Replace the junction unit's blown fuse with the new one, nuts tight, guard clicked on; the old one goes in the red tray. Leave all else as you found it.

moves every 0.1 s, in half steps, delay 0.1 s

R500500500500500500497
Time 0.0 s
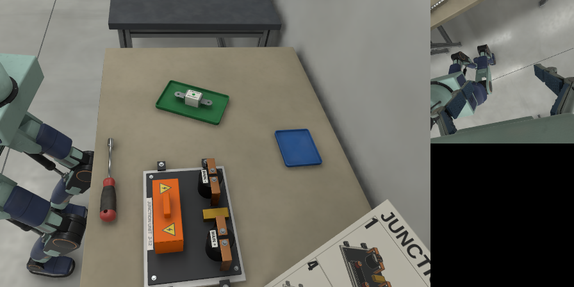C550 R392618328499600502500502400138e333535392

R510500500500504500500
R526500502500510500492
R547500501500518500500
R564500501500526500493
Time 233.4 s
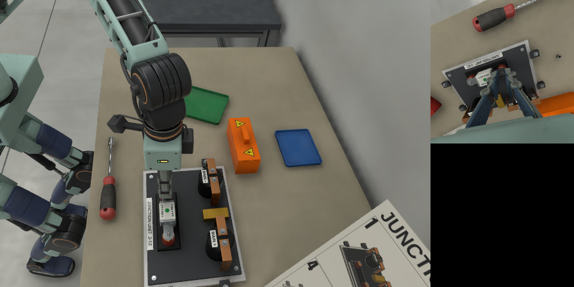C550 R491647342501600499483502599017e438554408

R500498500500394498500
R500500500500394500500
R500500500500396500500
R500500500500394498500
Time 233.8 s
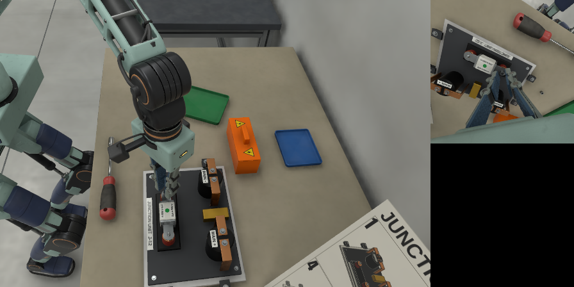C550 R491647342502600500418502557017e434549403

R500500500500394498500
R500500500500396500500e488492483
R500500500500396500500
R500500502500394500500
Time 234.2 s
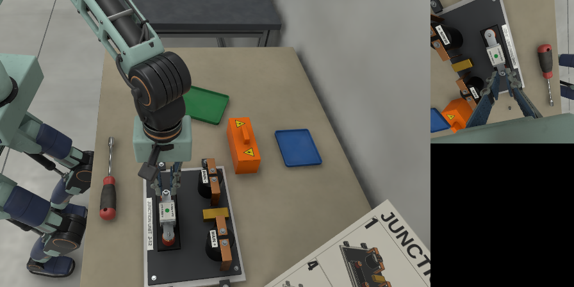C550 R491647342502600502402502481017e430547398

R500500500500396500500
R500500500500396500500
R500500500500394498500
R500498500500394498500
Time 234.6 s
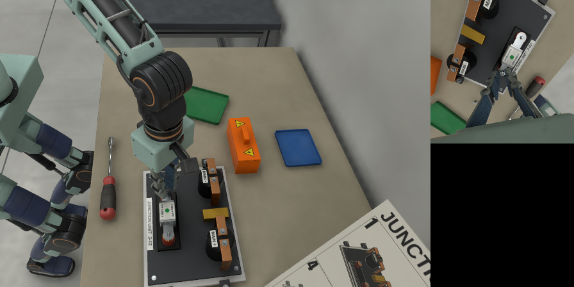C550 R492647343500600503454502411017e426544392

R500500500500396500500
R500500500500394500500
R500500500500394500500
R500500500500394500500
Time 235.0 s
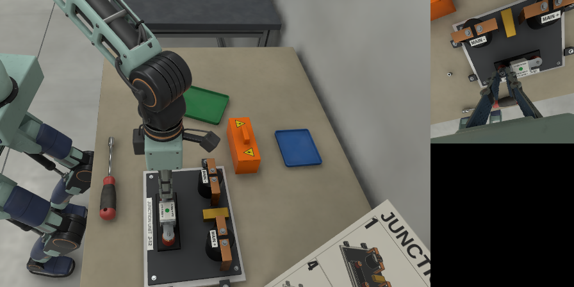C550 R491647343498600502522503402017e424543388

R500500500500394500500
R500500500500396498500e491496488
R500500500500396498500
R500500500500394500500
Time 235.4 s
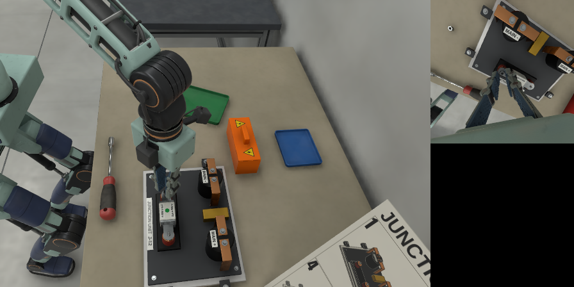C550 R491647343498600501585502448017e421543384

R500500500500394500500
R500500500500396500500
R500500500500398498500
R500500500500422498500
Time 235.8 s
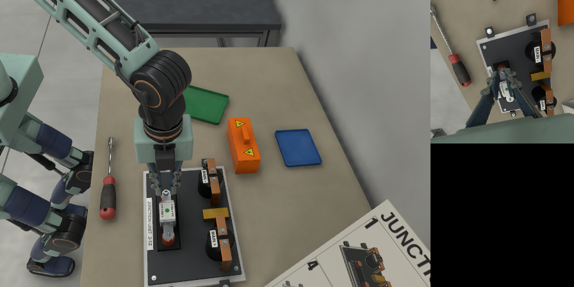C550 R491647343498600499597502525017e419543380

R500502500500452500500
R500510500500478500500
R500516500
R500516500
